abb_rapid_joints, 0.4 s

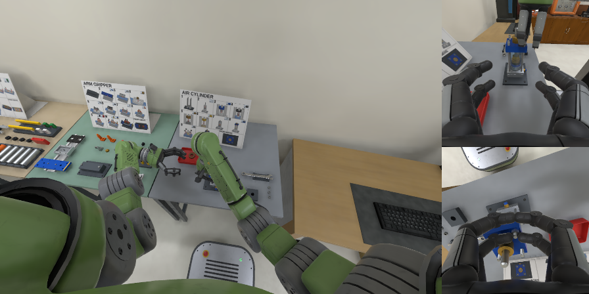R joints -42 14 20 82 112 158 79, 419 111 149, 0 0 -100, 26 97 0, 0, tips 18 -6 130, 18 6 130, -18 11 131, -18 -12 131. L joints 39 16 44 9 134 -165 41, 461 259 160, 0 -97 -26, -100 0 0, 72, tips 18 44 147, 18 -44 147, -18 -43 147, -18 44 146. Torso joints 813. Base. Camera 106 13 830, 58 8 -81, 14 -99 0
T_ROB_R: MoveAbsJ [-42.3,14.2,20.0,82.3,111.6,157.6,78.8], vmax, fine, tool0;
T_ROB_R: g_MoveTo 0.0;
T_ROB_R: Set_thumb [18.5,-5.9,130.2];
T_ROB_R: Set_index [18.4,5.8,130.4];
T_ROB_R: Set_middle [-18.4,11.4,130.6];
T_ROB_R: Set_ring [-18.4,-12.1,130.7];
T_ROB_L: MoveAbsJ [38.6,16.5,44.3,8.6,133.9,-164.6,40.9], vmax, fine, tool0;
T_ROB_L: g_MoveTo 72.2;
T_ROB_L: Set_thumb [18.4,44.0,146.6];
T_ROB_L: Set_index [18.4,-44.2,146.7];
T_ROB_L: Set_middle [-18.4,-43.4,146.9];
T_ROB_L: Set_ring [-18.4,44.3,146.4];
Set_torso [813.3];
Set_base [0.0,0.0,0.0];

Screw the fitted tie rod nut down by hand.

T_ROB_R: MoveAbsJ [-42.4,15.1,18.7,82.8,111.1,158.1,84.2], vmax, fine, tool0;
T_ROB_R: Set_thumb [18.4,12.2,114.6];
T_ROB_R: Set_index [18.4,-22.6,104.8];
T_ROB_R: Set_middle [-18.4,-20.2,104.3];
T_ROB_R: Set_ring [-18.4,18.9,104.8];
T_ROB_L: g_MoveTo 71.9;
T_ROB_L: Set_thumb [18.4,43.9,146.6];
T_ROB_L: Set_index [18.4,-44.3,146.7];
T_ROB_L: Set_middle [-18.4,-43.7,146.9];
T_ROB_L: Set_ring [-18.4,43.9,147.2];
